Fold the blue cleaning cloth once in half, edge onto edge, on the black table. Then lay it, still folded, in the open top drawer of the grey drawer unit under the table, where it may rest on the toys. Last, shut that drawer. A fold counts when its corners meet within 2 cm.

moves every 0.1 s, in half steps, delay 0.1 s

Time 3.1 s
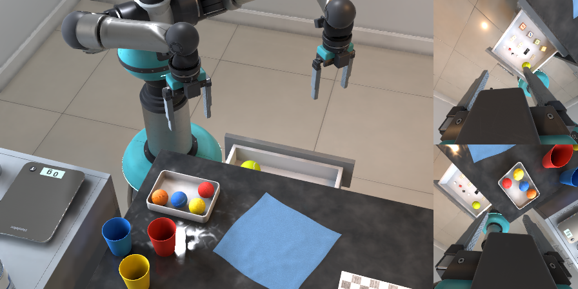C546 R475742497500600501411500455080e416695527 L564756537500600501411500455080e550707601

hold
R490500497 L497504490497502500500
R474500491 L490508476491508499500
R456500485 L480516453484514498500
R444500481 L473522436480518497500
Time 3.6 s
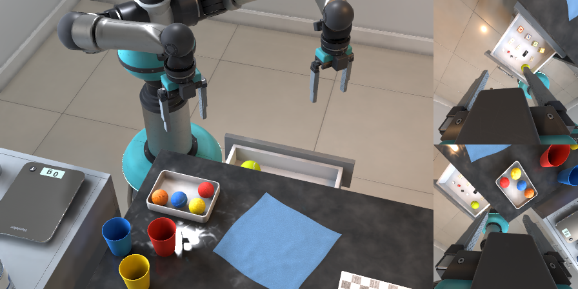C546 R472742496500600501411500455080e414695526 L563757533501600496409499458080e550708601

R437500478 L468528422475522497500
R435500480 L465528415471524496500
R435500480 L465530415471526496500
R435500480e452504505 L464528414470526498500e497518478
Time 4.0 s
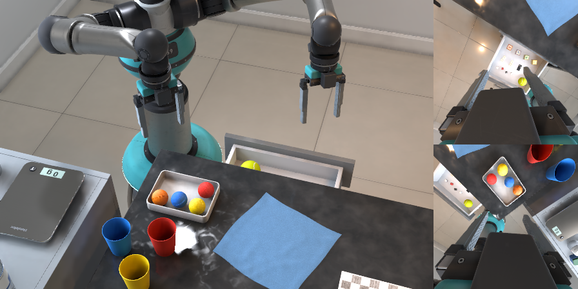C546 R458742492500600501411501455080e403697525 L556763516501597477403495475080e550711597

R435498477e454502506 L465528412470526498500e495518476
R434498479 L464528414471526496500
R437500478 L464528414471524496500
R435502480 L464528414470524498500
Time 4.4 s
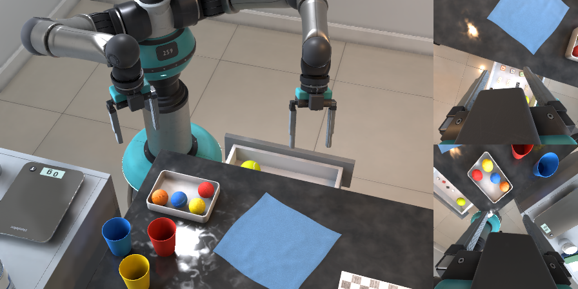C546 R444742487500600501411501455080e392698526 L548769498496590458400494495080e549716592

R444500481 L465524415470524498500
R453500486 L464526417470524498500
R470500490 L469524428472524497500
L477520443475520497500
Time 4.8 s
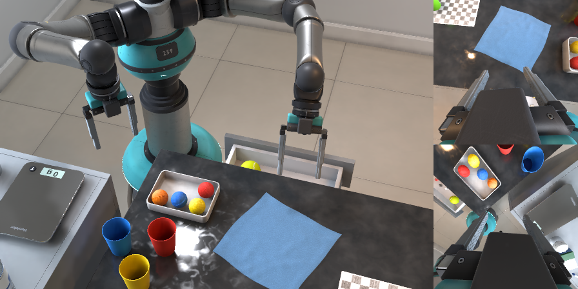C546 R432742484500600501411501455080e385701527 L540775480488580441401497515080e547724584

L481520451482514497500
L478528452491506499500
L477536451
R500500500 L481540454
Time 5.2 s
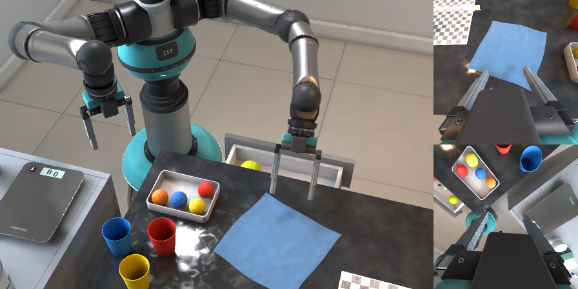C546 R432742484500600501411500455080e384701527 L535781468484573434403500524080e543732577

L485538459
L486534465
L490522476
L495510489
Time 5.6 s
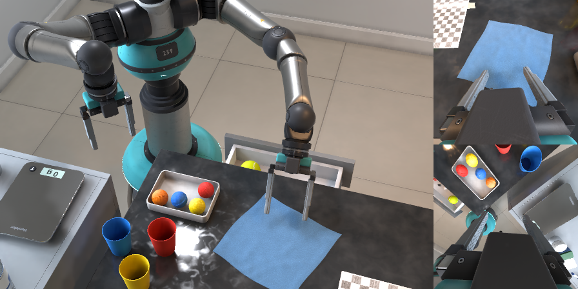C546 R432742484500600501411500455080e384701527 L531788460484573434403500524080e533739567

hold
hold
hold
L502500501
L502504501
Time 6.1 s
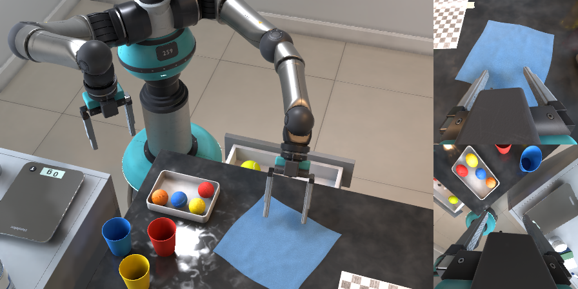C546 R432742484500600501411500455080e384701527 L531789460484573434403500523080e531740566

L500506500
L500506500
hold
L500502500
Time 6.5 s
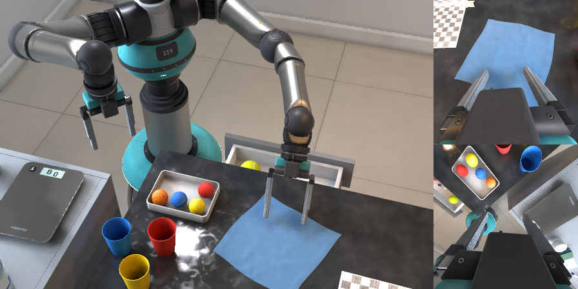C546 R432742484500600501411500455080e384701527 L531790460484573434403500523080e532740566

L500502500
hold
L500502500
L500504500
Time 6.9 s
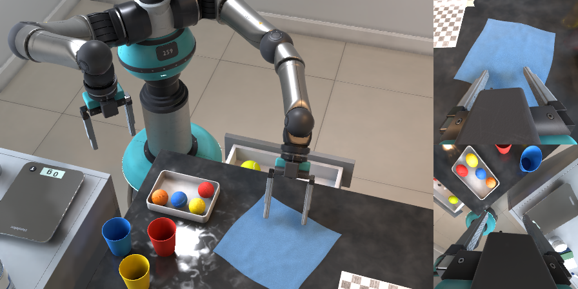C546 R432742484500600501411500455080e384701527 L531790460484573434403500523080e532741566

L499502502500498500500
L496502505500494500500
L497502510500490500500
L495502516500486500500
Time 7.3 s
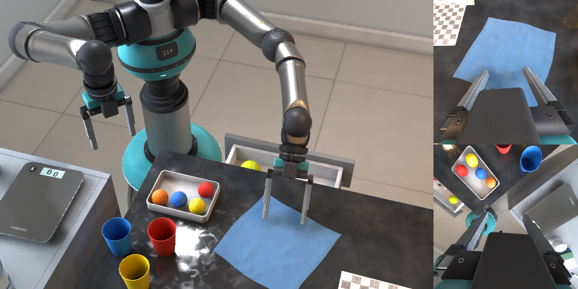C546 R432742484500600501411500455080e384701527 L531791460486573433402500520080e533740567

L494502518500482500500
L493504520500482500500
L493504520500484500500
L493502520502482501500
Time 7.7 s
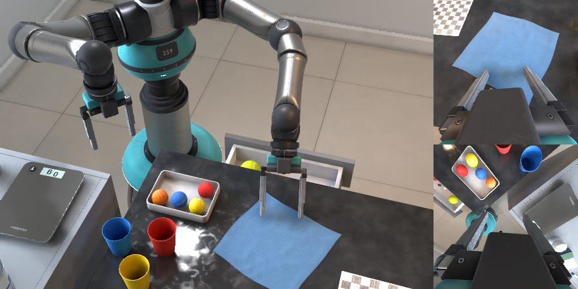C546 R432742484500600501411500455080e384701527 L530792464495573432400501508080e537735571

L493502520502482501500
L491504519500482500500
L494504518500482500500
L494504518502482501500
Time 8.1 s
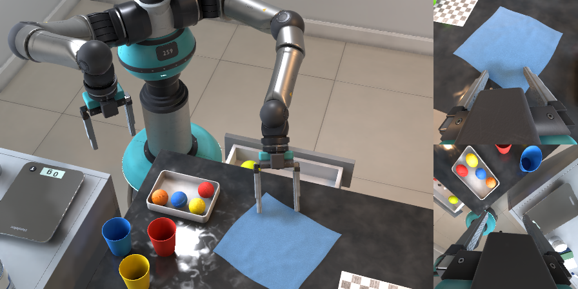C546 R432742484500600501411500455080e384701527 L528792469504573432400501495080e539730573

L493504520500482503500
L493504520500482500500
L494504518500482500500
L493504520500482500500
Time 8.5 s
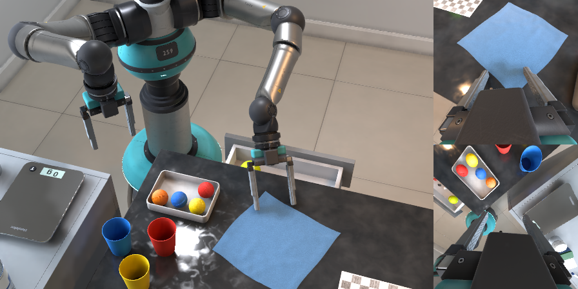C546 R432742484500600501411500455080e384701527 L527793473513573433402500481080e539727574

L493504520502482501500
L493506520502482501500
L493506520501484498500
L493506520501484498500
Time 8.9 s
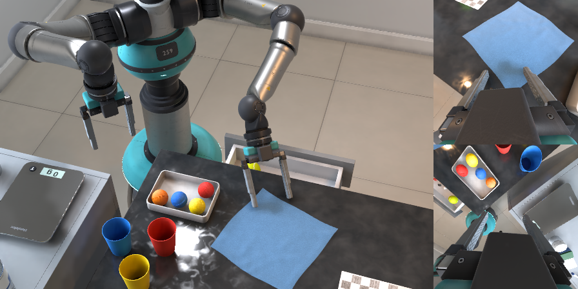C546 R432742484500600501411500455080e384701527 L525793477521573435405499468080e539726574

L493506520503482500500
L493506520503482500500
L493506520503484500500
L493506520503484500500
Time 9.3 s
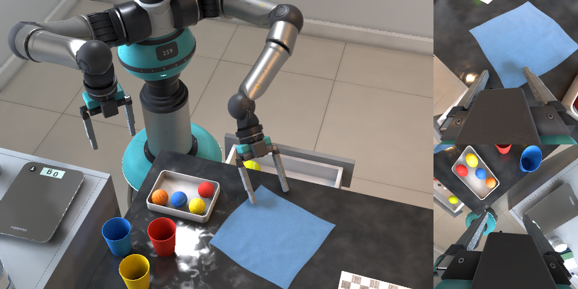C546 R432742484500600501411500455080e384701527 L524793481530573438410500456080e538725573

L493506517503484500500
L495506514503488500500
L496506509503494500500
L499506504503498500500
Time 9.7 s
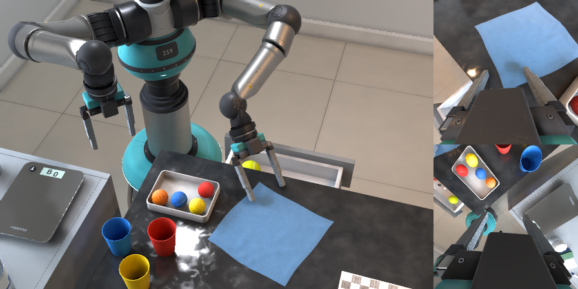C546 R432742484500600501411500455080e384701527 L523793484536573441415499447080e536725572

L499506502
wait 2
L500496500
L500482500
L499474494503506500500
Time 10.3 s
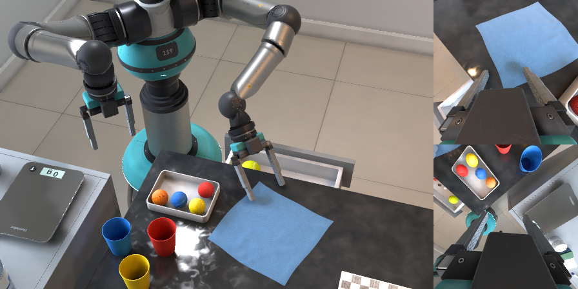C546 R432742484500600501411500455080e384701527 L523792484536573442415500447080e536725572

L499482487504512501500
L501494481509520501500
L502500477513528502500
L502500474515532503500
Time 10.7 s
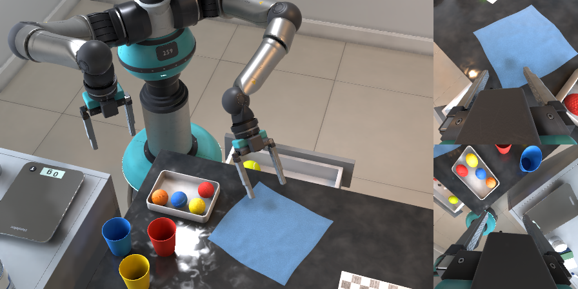C546 R432742484500600501411500455080e384701527 L523789482531575442411501454080e536723572

L503500472512532504500
L502502474512532504500
L502502474513532502500
L502500474513532502500
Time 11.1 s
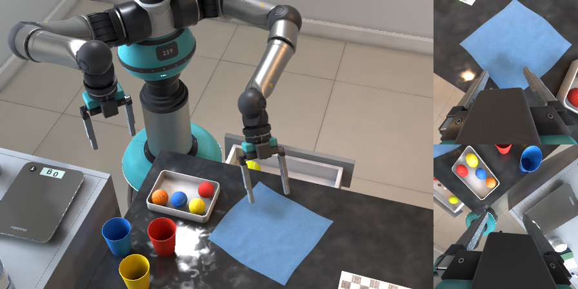C546 R432742484500600501411500455080e384701527 L524789476515582445403502476080e536725572

L503500475512530501500
L502502477512528501500
L503506480509526501500
L503508482507520500500
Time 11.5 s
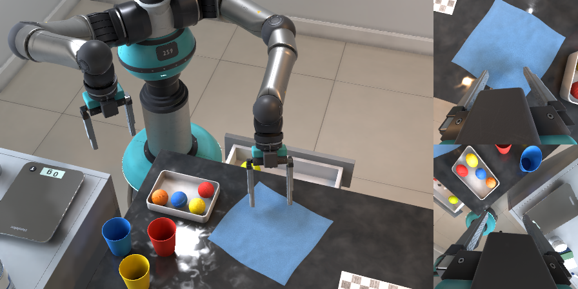C546 R432742484500600501411500455080e384701527 L524789471502587451400502499080e532731567

L503512485506514499500
L497510490503510500500
L500506497
hold
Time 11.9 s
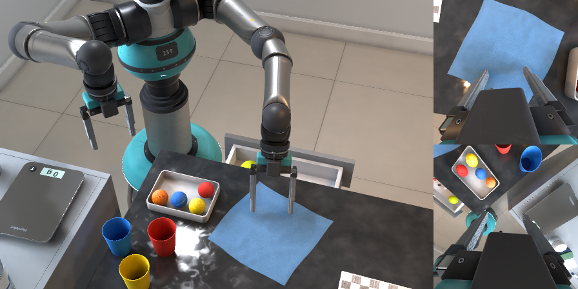C546 R432742484500600501411500455080e384701527 L524791468496589455401501511080e525735562

hold
hold
L501506498
L501510498
L500512500
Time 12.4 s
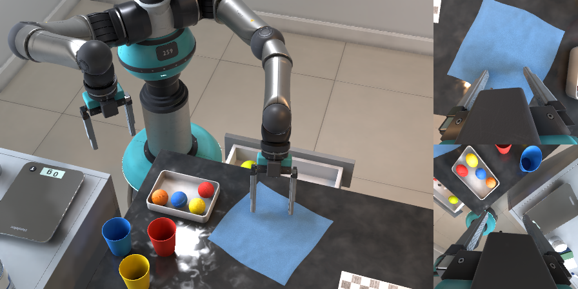C546 R432742484500600501411500455080e384701527 L524792468496589455401501511080e525735562

L500510500
L500510500
hold
hold
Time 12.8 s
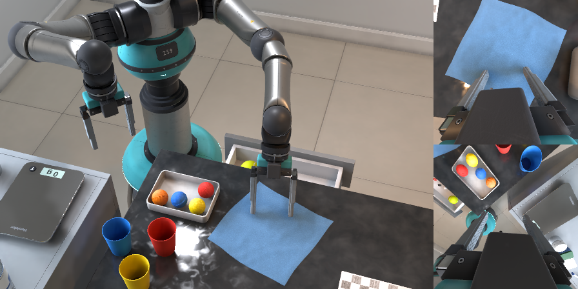C546 R432742484500600501411500455080e384701527 L524793467495589454401501511080e525736562

L499508502503500500500
hold
L499506502
L499506504500496500500
L500506507500490500500
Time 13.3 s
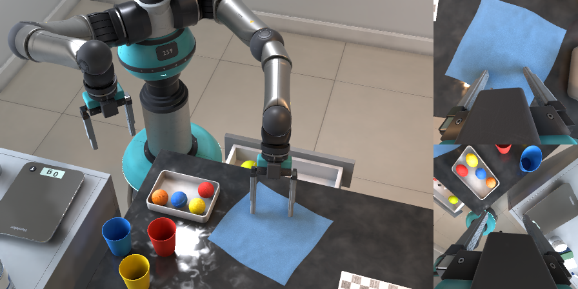C546 R432742484500600501411500455080e384701527 L524793467496589455401500511080e525736562

L497506510503484500500
L498506513503480500500
L498506513502480501500
L498506513500480500500
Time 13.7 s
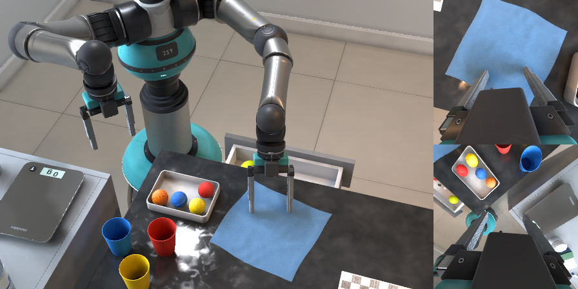C546 R432742484500600501411500455080e384701527 L524793469501589455400500498080e527734563

L498508513503478500500
L497508515503478500500
L497506515502480501500
L498508516502480501500
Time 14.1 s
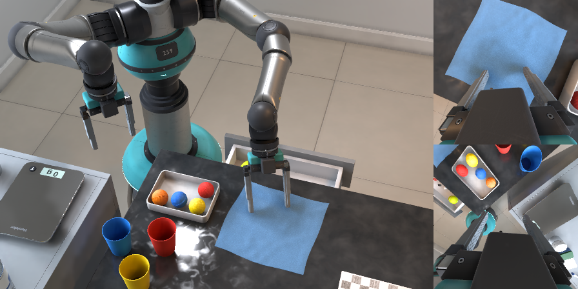C546 R432742484500600501411500455080e384701527 L523793472508589455401501483080e529732565

L499508514503478500500
L497508515503478500500
L497508515502478501500
L497508515502478501500
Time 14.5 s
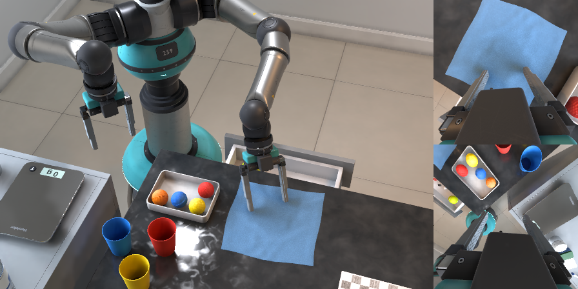C546 R432742484500600501411500455080e384701527 L523793474515589457405501468080e529730565

L497508515502480501500
L497508515502480501500
L497508515502478501500
L497508515502478501500
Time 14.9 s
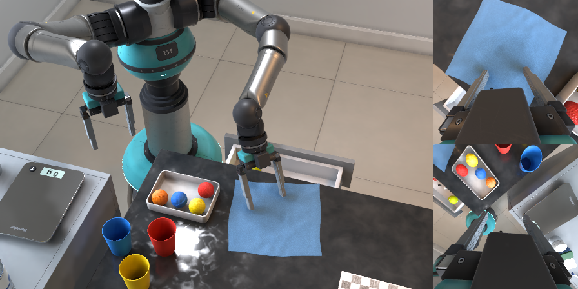C546 R432742484500600501411500455080e384701527 L522793477521589460411500454080e529728565

L497508515502478501500
L498508513502480501500
L497506510502484501500
L499506509502488501500
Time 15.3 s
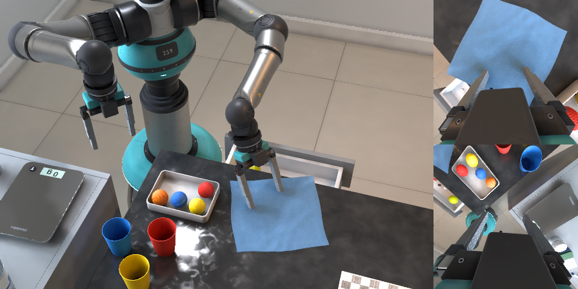C546 R432742484500600501411500455080e384701527 L522793479527589463419500441080e527727564

L498506506
hold
L500506503502498501500
hold
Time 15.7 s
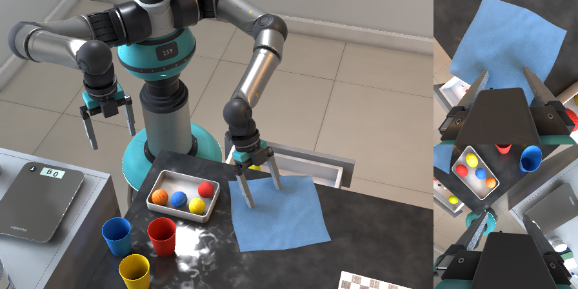C546 R432742484500600501411500455080e384701527 L521793480529589464421500438080e527727564

hold
L499492502
L502476501502502501495
L510464497498506499496
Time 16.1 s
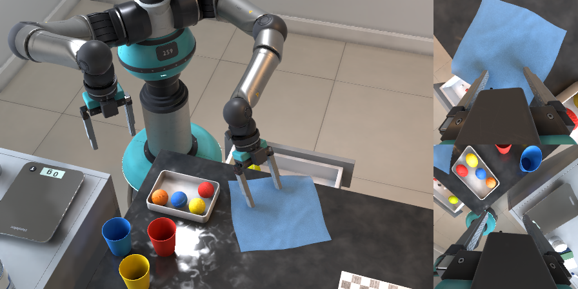C546 R432742484500600501411500455080e384701527 L521792480528589465422501438079e527727564

L522466494496510499490
L535478486494520501500
L549490481493528500479
L556496481491532499500
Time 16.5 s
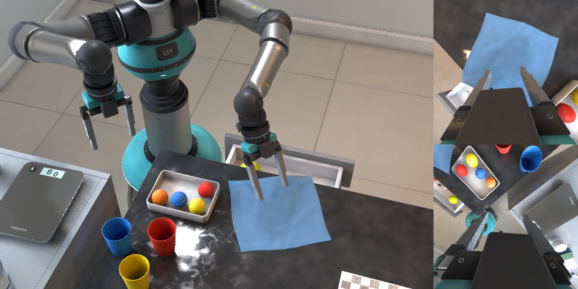C546 R432742484500600501411500455080e384701527 L527786478524588459415499447061e530725567

L557496480491532499485
L557494480491532499500
L554496480491532499486
L553496479491532499500
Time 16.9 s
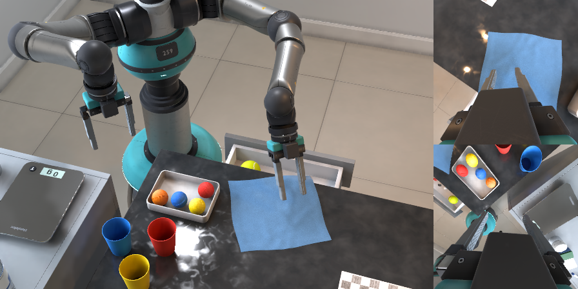C546 R432742484500600501411501455080e384701527 L539785474514585450405497469038e537729571

L550498482491530499495
L541508485494522498500
L534518488497514498500
L523526489
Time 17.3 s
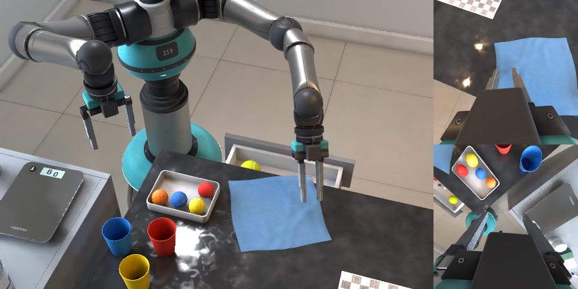C546 R432742484500600501411500455080e384701527 L549786470504583444401496488028e538734571

L519528494
L510518497
L504506498
hold
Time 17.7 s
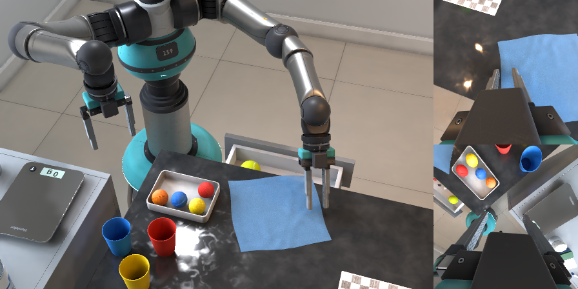C546 R432742484500600501411500455080e384701527 L552790469503582443401497489028e535738569

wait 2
L502506504
L504512508
L505516506
L502514501
